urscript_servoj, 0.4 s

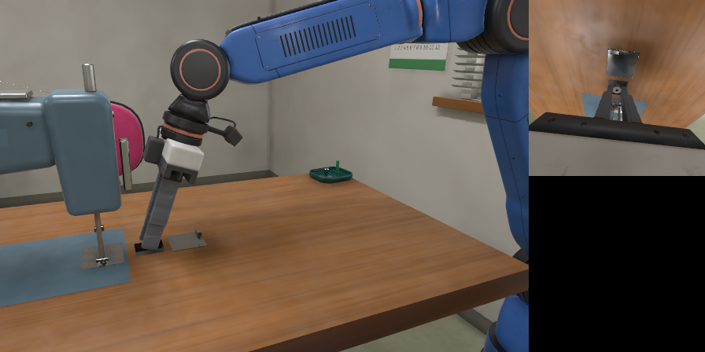R joints -76 21 85 6 55 -17, 451 727 17, 0 34 -94, -100 0 0, 19. Camera -123 774 299, 88 -37 -30, -39 -92 2
servoj([-1.3197, 0.3622, 1.4905, 0.1059, 0.9527, -0.2927])
rq_move(218)

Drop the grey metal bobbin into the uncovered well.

servoj([-1.3185, 0.3623, 1.4888, 0.1070, 0.9555, -0.2937])
rq_move(188)
